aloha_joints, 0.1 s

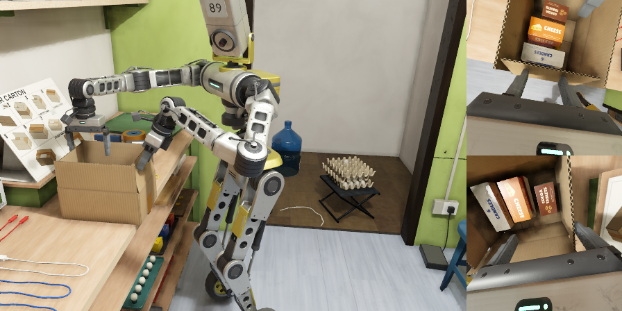R joints 89 -3 -80 40 82 -96 -13, 571 -10 191, 0 0 -100, 83 -56 0, 110. L joints 56 50 -52 126 64 -85 30, 434 143 184, 40 -28 -88, -57 -82 0, 60. Torso joints 438. Base. Camera 733 1264 675, -45 -81 -38, -88 48 1
[0.985, 0.880, -0.909, 2.198, 1.119, -1.491, 0.520, 0.55, 1.561, -0.045, -1.394, 0.704, 1.429, -1.676, -0.230, 1.00, 0.438, 0.000, 0.000, 0.000]

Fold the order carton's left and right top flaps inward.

[0.980, 0.857, -0.921, 2.176, 1.084, -1.473, 0.517, 0.55, 1.557, -0.039, -1.391, 0.737, 1.430, -1.682, -0.203, 1.00, 0.438, 0.000, 0.000, 0.000]
